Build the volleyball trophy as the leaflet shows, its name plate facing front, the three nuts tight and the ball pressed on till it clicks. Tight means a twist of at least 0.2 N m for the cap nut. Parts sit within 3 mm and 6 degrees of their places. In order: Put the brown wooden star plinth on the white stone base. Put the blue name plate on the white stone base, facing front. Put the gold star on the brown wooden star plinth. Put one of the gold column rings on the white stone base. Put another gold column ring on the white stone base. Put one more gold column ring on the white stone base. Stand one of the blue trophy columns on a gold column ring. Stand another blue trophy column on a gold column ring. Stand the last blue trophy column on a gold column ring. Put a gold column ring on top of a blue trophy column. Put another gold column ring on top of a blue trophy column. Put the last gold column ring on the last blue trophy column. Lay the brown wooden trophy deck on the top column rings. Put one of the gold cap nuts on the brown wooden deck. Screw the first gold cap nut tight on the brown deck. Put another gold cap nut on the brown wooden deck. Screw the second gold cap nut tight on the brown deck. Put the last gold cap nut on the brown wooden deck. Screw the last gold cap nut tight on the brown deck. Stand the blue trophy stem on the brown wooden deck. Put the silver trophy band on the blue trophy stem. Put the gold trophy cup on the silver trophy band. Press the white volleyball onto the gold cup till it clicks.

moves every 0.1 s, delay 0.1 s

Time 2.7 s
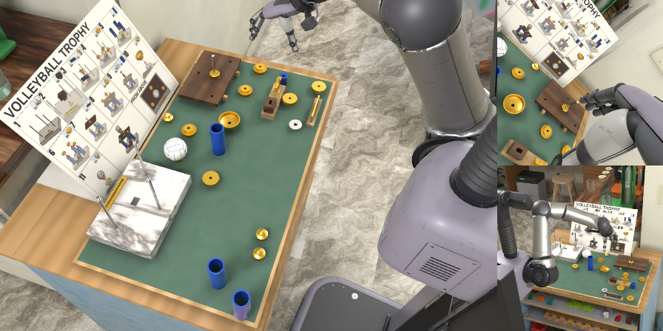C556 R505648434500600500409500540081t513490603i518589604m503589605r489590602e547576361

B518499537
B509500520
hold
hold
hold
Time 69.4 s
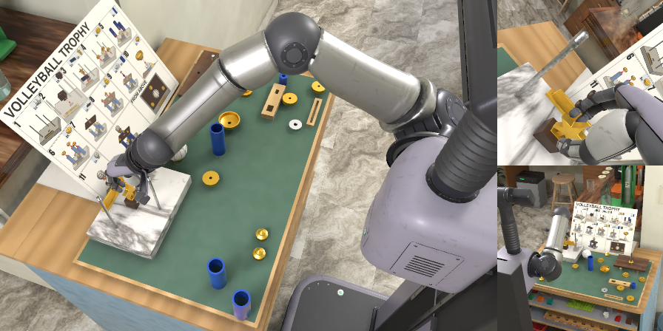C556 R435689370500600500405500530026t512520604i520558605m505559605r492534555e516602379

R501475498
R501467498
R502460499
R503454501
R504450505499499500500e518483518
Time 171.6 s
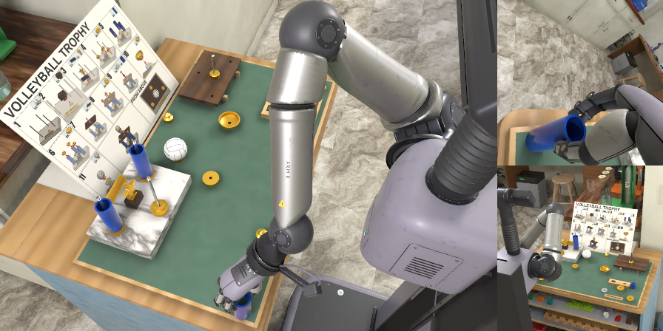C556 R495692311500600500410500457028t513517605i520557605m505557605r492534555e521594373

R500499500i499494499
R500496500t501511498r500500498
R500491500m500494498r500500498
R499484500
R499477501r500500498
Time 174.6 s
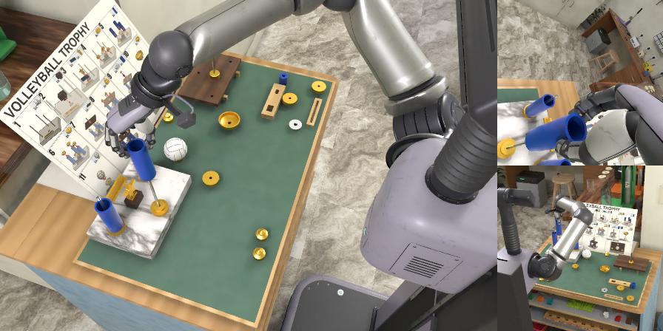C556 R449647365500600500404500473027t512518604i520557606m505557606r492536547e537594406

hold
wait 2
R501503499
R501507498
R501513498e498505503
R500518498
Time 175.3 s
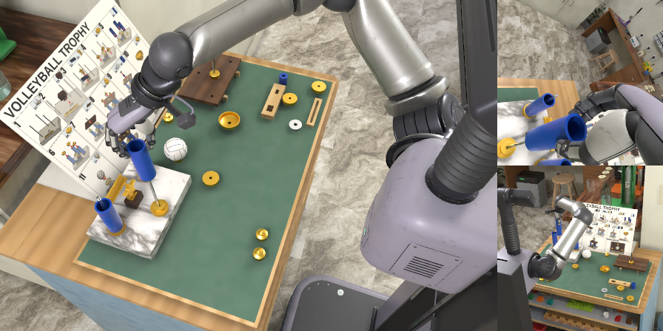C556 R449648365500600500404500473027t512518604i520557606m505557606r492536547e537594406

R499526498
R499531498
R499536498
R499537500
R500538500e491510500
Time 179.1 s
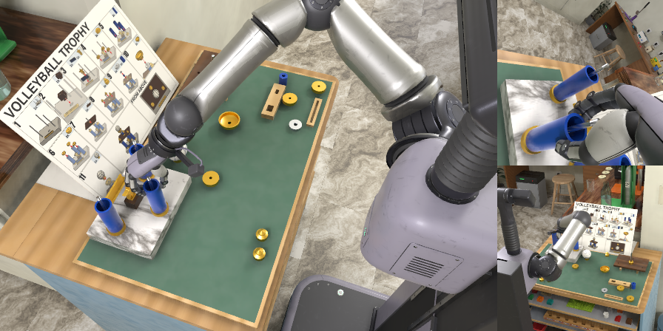C556 R449681365500600500404500473027t512517605i520557606m506557605r492536547e528602404

Rt500499500i500501500m500501500
Rt500498500i500502500m500502500
Rt500497500i500504500m500503500
Rt500496500i500504500m500504500
Rt500489500i500513500m500513500r500499504
Rt500491500i499513500m500514500
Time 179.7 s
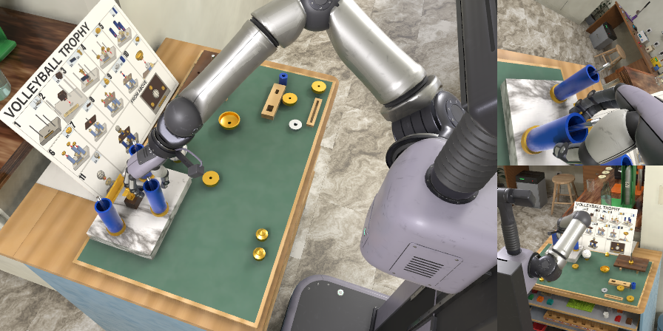C556 R449682365500600500404500473036t512513605i521561606m506561605r492536547e528602404

Rr500499505
Rr500499505
hold
hold
Rr500500501
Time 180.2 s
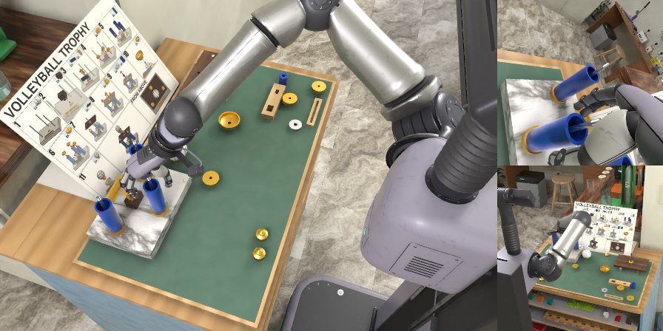C556 R449682365500600500404500473056t512504605i520573606m506574605r492534555e528602404

Rr500500501
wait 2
R501496499
R501492499
R500485499
R500479500
R500472499e509496507
R502467499500501500500
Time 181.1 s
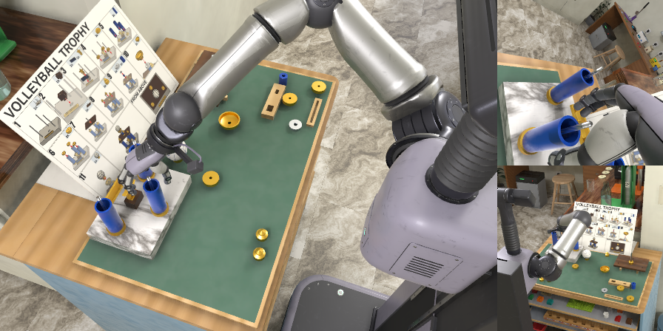C556 R449677365500600500404500473056t512504605i520573606m506574605r492534555e530600405

R507465503500505500500
R514467509500510500500
R521477515500515500500
R525489519500518500500
R527498521500520500500e525478497
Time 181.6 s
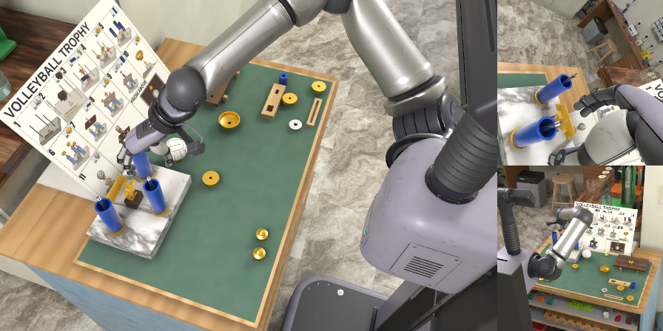C556 R454664369500600500401500485056t512504605i520573606m506574605r492534555e539592406

R528501522500521500500
R528502522500521500500
R528504521500521500500
R525513519500521500500e511488494
R522523518501521499500
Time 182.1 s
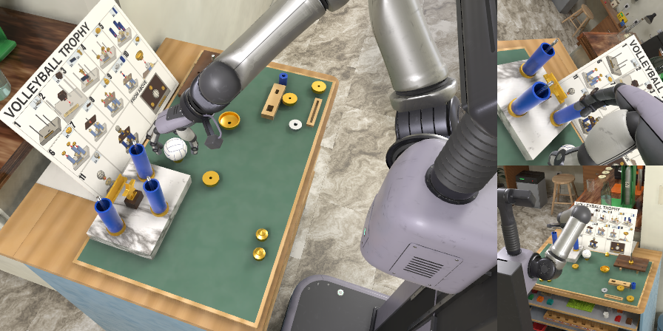C556 R466665378499600499401499517056t512504605i520573606m506574605r492534555e549584404

R518535517501521499500
R516543517500521499500e483509497
R514549516500520500500
R513551514500519500500
R510551510500515500500
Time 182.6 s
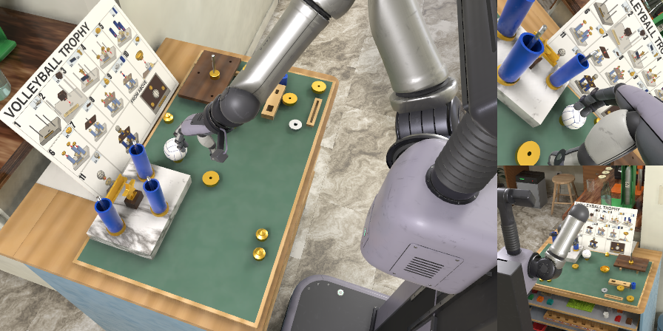C556 R473679386500600500410500544056t512504605i520573606m506574605r492534555e544586403

R506550506500510500500
R503545503
R501539502
R501531500
R501525498
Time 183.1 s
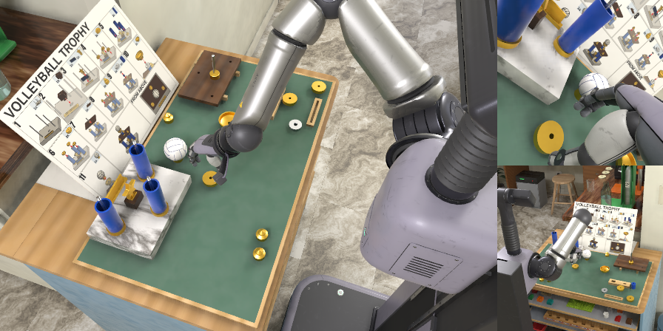C556 R475702389500600500417500556056t512504605i520573606m506574605r492534555e531600405

R501518497
R500511498
R500506499
R500502499
hold
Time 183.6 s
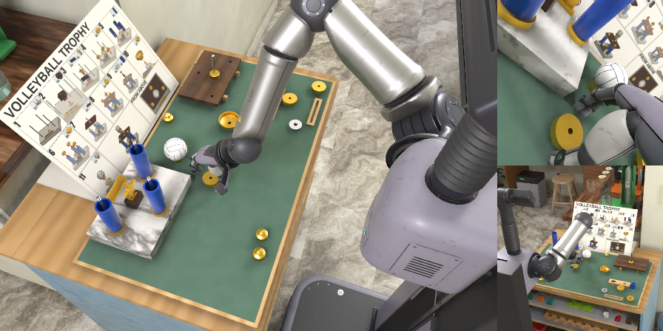C556 R476709389500600500417500556056t512504605i520573606m506574605r492534555e528604406

hold
hold
R502499498t500504500i500497500m499495500
R502499497
R502499497i500497500m500495500
Rt500504500i500497500m500495500
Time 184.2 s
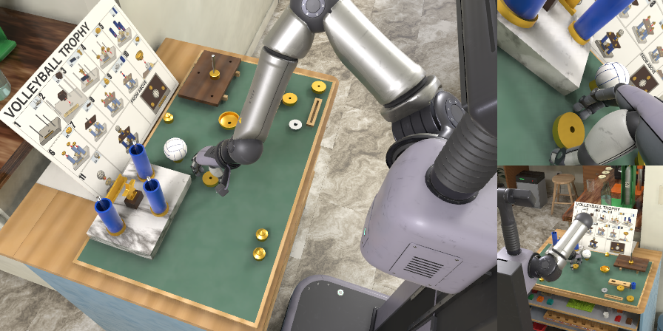C556 R476709388500600500417500556050t512507605i520571606m505570605r492534555e528604406

Ri500497500m500495500
Rt500504500i500496500m500495500
Rt500504500i500495500m500495500
Rt500504500i500495500m500495500
Rt500504500i500495500m500495500
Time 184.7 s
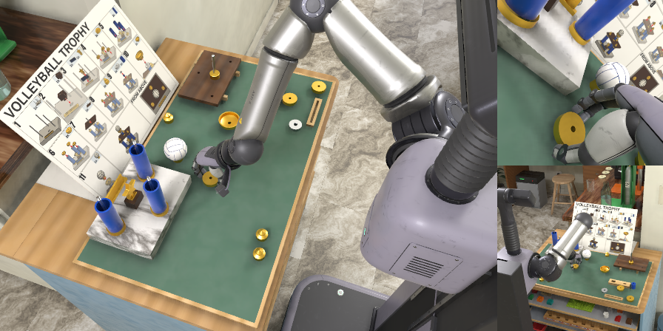C556 R476709388500600500417500556038t512513605i520565606m505562605r492534555e528604406

Rt500504500i500494500m500495500
Rt500499500i500494500m500500499
Ri500493500
Rt500507499i500497499m500496499
Rt501514498i500496499m500494499r500500498
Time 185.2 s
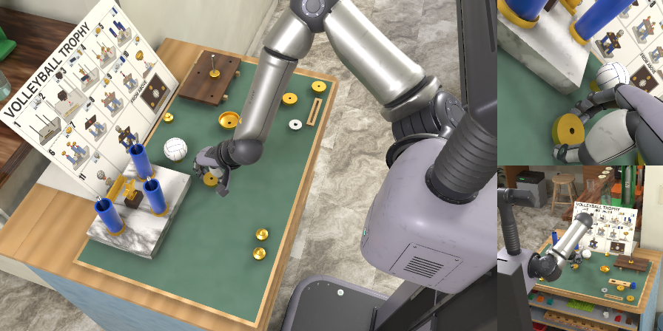C556 R476709388500600500417500556035t512512605i520559606m505560605r492534555e528604406

Rt502519496i499495498m500492498
R501499499t502517497i499494498r500500497
R501496498i499492498m500491498
R501492498500499500500t501516497r500500498
R501486498500497500500r500500498
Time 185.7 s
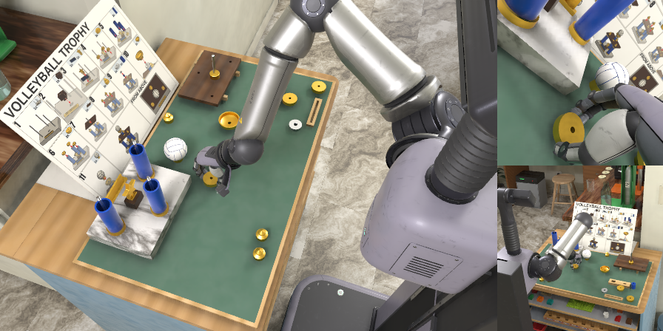C556 R476708388500600500417500556032t513515605i520560605m506559606r492534552e528603406

R500480498500496500500
R500472497500494500500m499491497r500500498
R500465497500493500500
R499458497501491500500r500500498
R498454497500489500500
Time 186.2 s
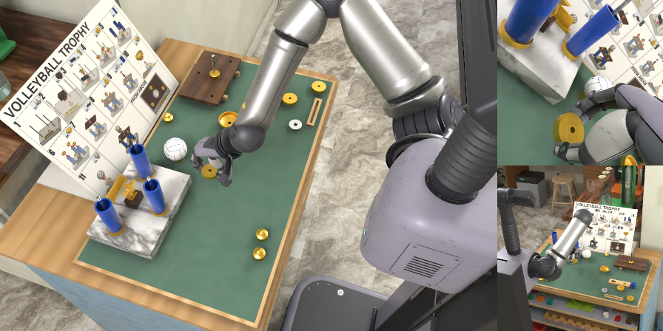C556 R476696387500600500412500548032t513515605i520560605m505559606r492534549e536594405

R493450494500486500500
R488449490500484500500r500501499
R481449487500483500500
R477451485500482500500
R475453483500482500500
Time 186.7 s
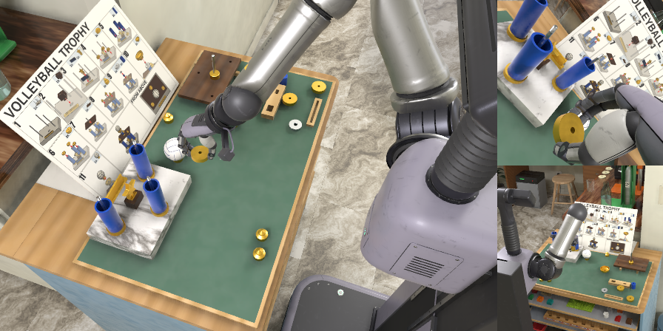C556 R470674383500600500404500527032t513515605i520560605m505559606r492535548e546582398

R474455481500482500500r500501499
R469464477500482500500
R464474473500483500500
R458486470500484500500e469523505
R455493469500485500500
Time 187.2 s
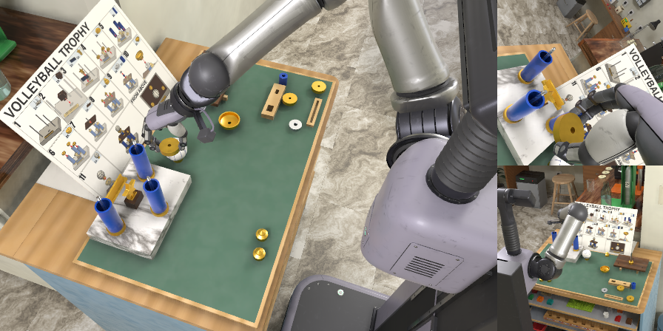C556 R458660375500600500400500503032t513515605i520559605m505559606r492536547e545584401

R454498469500486500500
R455500469500487501500
R457501470500487501500
R459502471500488501500
R464504474500490501500
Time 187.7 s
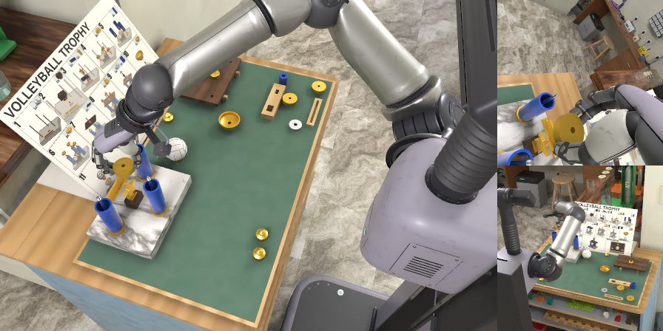C556 R436659361501600500402501481032t513515605i520559605m505559606r492536547e525599396

R470507477500492501500
R479511483500495501500
R486514488
R492513493
R496510496
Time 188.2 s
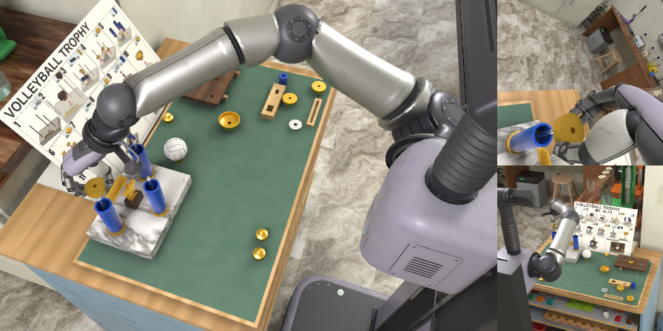C556 R427664354500600500404500473032t513515605i520559605m505559606r492536547e517607390

R498505497
R500502498t500516497m500490496
hold
hold
R501499500
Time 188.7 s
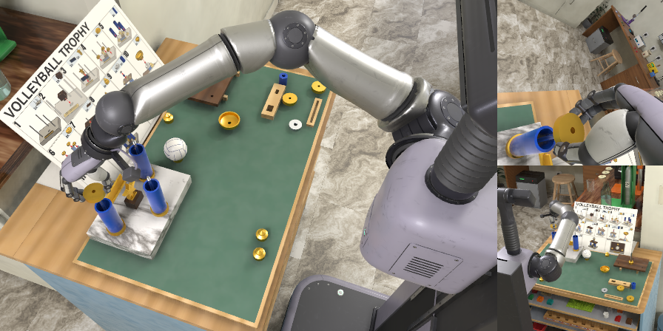C556 R426666353500600500404500473032t513514605i520559605m505558605r492536547e516608388

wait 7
R502500499
R502500499501500501500
R502501499503500501500
R502501498504500502500
Re500499499
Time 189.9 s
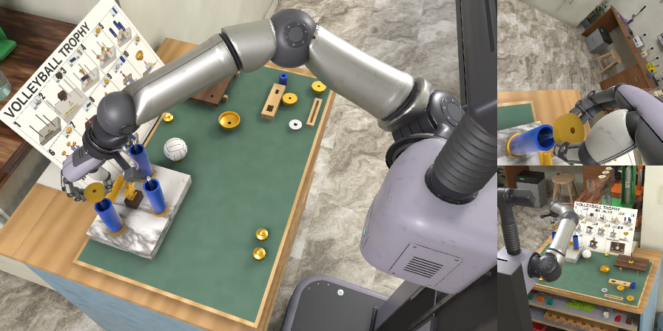C556 R426666354499600501404499473032t513514605i520559605m505558605r492536547e516608388

R501499499503500501500
hold
R501499499
hold
hold
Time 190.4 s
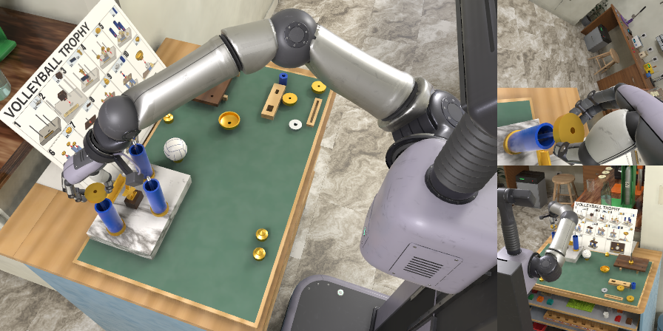C556 R427667353498600505404499473032t513514605i520559605m505558605r492536547e516607388

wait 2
R500499499
R500500499
R500500498
R500501498
R500502499
R500502499
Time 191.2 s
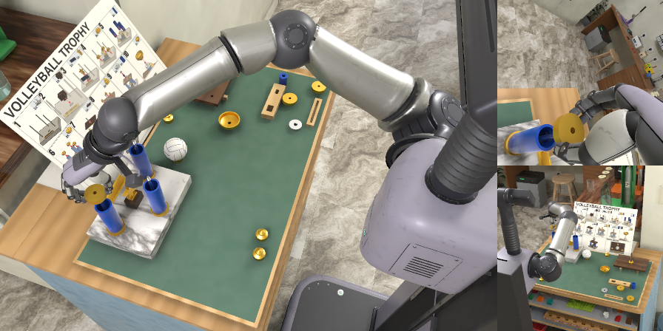C556 R426667353498600505404499473032t513514605i520559605m505558605r492536547e516608387

R501502499
R501502499
R501504499
R500504498
R501505498
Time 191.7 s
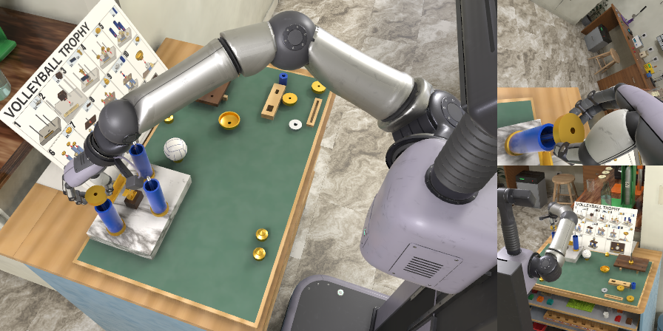C556 R426669353498600505404499473032t513514605i520559605m505558605r492536547e516608387

R501505499
R501505499i499494499
R501505499
R501505499
R501506499
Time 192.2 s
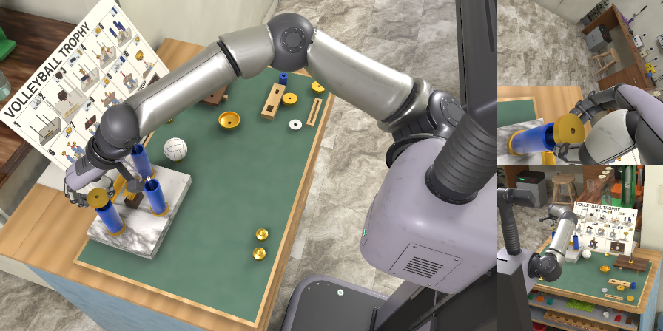C556 R426671353498600505404499473032t512514605i520559606m505558605r492536547e515609387

R501506499
R501505499
R501505499
R500504499
R500505499
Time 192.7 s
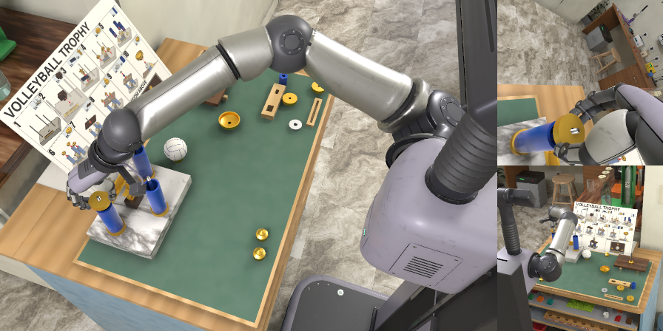C556 R426674353498600505404499473032t512514605i520559606m505558605r492536547e515610387

R500504499
R501505499
R501505499
R501505498
R500505498t502516497
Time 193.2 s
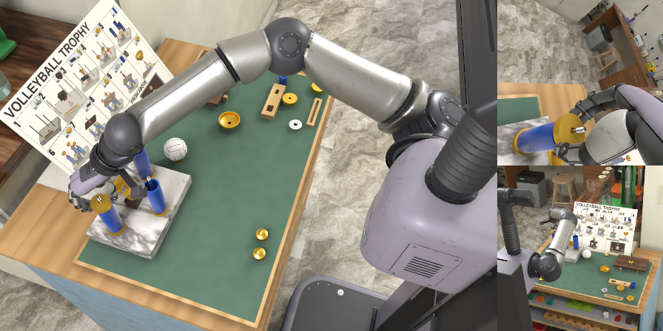C556 R426676353498600505404499473032t512514605i520559606m505558605r492536547e514611387

R500504499
R500503499
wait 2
Rt501508499i500497499m500495498
Rt500501500i500499500m500499500
Rt500499500i500502500m500502500
Rt500498500i500503500m500503500
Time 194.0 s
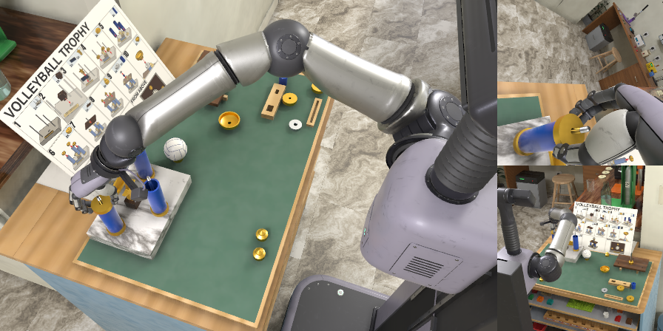C556 R426677353498600505404499473034t512512605i520559606m505559605r492536547e514611386

Rt500497500i500504500m500504500
Rt500493500i500510500m500510500r500499502
R501499499t500492500i500512500m500512500r500499504
Rt500496500i500509500r500498505
Rr500499505
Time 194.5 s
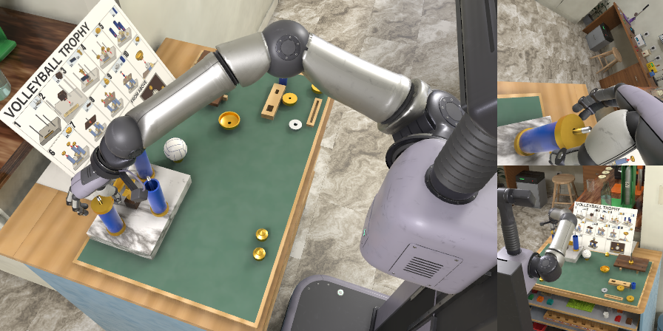C556 R426678353498600505404499473053t512505605i520571606m505570605r492535550e514611386

Rr500499504
Rr500500503
hold
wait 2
R501496500
R501492500
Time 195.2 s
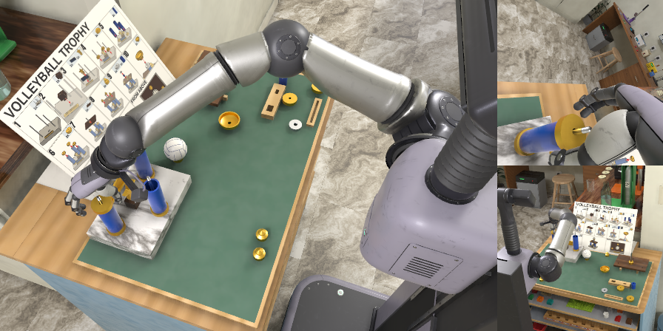C556 R426678353498600505404499473055t512505605i520573606m505573605r492534555e514611386

R500486500499500500500
R500481500498500500500
R500474500497500499500
R502468502497499499500
R509466508497498499500
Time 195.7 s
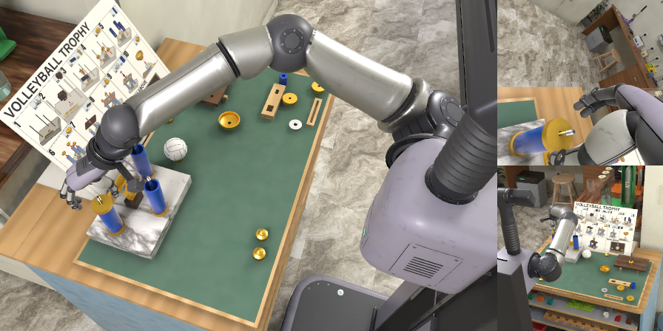C556 R426669353499600502404499473055t512505605i520573606m505573605r492534555e516609388

R517468516498496499500e516488525
R526478527498494499500
R533489535499492499500
R537498540500491500500
R538502540500490500500
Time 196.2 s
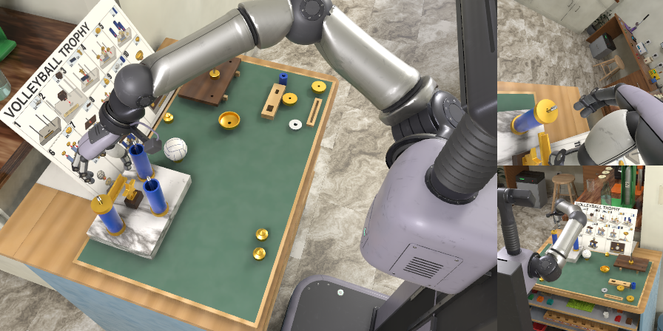C556 R437661365499600500407499465055t512505605i520573606m505573605r492534555e526604403

R539502540500490500500e535506544
R539502540500491499500
R539501541500491499500
R538500541500491499500
R539500540500490499500
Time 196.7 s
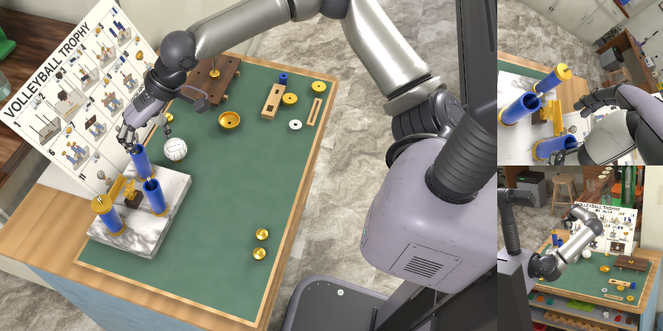C556 R454662383499600499412499452055t512505605i520573606m505573605r492534555e542607421

R539500539500490499500e540518529
R539503540501490500500
R540506541500490500500
R540511539500490499500
R539514537500489499500
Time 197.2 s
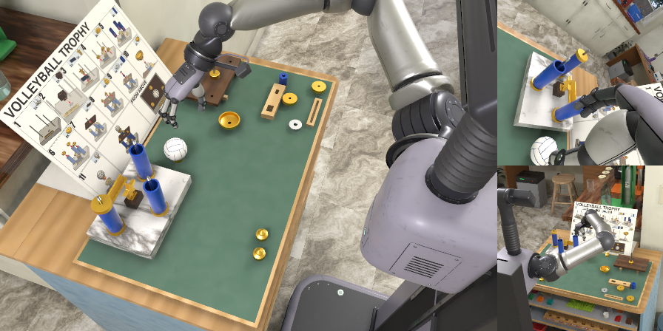C556 R471664401499600499421499439055t512505605i520573606m505573605r492534555e561616432

R539517535501489499500
R539517535500489500500
R540517535500489500500
R540517534500489500500
R540517534501489499500
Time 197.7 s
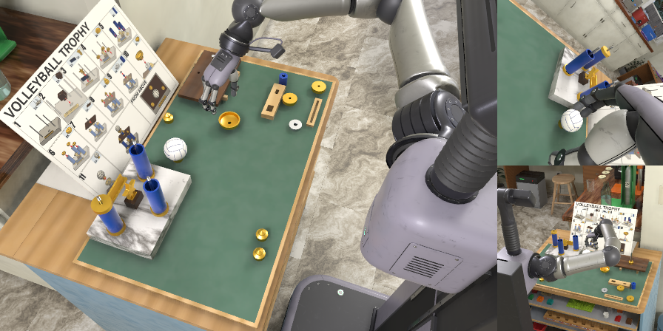C556 R488671417499600499432499427055t512505605i520573606m505573605r492534555e576625436

R540517535501489499500
R539518535500489499500
R538519535500489499500
R538519535500489499500
R538519535500489500500
